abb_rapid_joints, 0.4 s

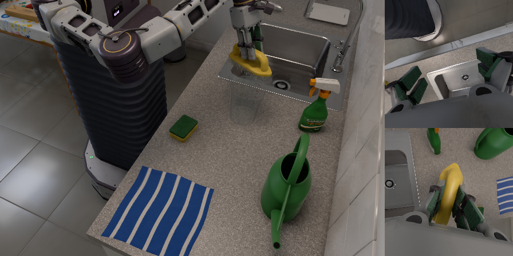R joints 91 26 -76 94 69 -104 -95, 625 -66 1179, 35 -15 -93, -38 -93 1, 25. L joints 89 81 -68 140 -74 104 -120, 349 283 1160, 0 0 -100, 0 100 0, 112. Torso joints 405. Camera 779 -889 1750, -26 60 -76, 91 41 1
T_ROB_R: MoveAbsJ [91.0,25.8,-75.7,94.2,69.0,-104.3,-95.1], vmax, fine, tool0;
T_ROB_R: g_MoveTo 24.8;
T_ROB_L: MoveAbsJ [89.4,81.4,-68.3,139.5,-74.3,103.6,-120.0], vmax, fine, tool0;
T_ROB_L: g_MoveTo 112.0;
Set_torso [405.2];

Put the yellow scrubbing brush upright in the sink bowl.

T_ROB_R: MoveAbsJ [90.7,15.9,-78.3,89.1,68.3,-98.0,-102.1], vmax, fine, tool0;
T_ROB_R: g_MoveTo 0.0;
T_ROB_L: MoveAbsJ [89.7,81.1,-68.0,139.3,-73.8,104.0,-119.9], vmax, fine, tool0;
Set_torso [401.6];
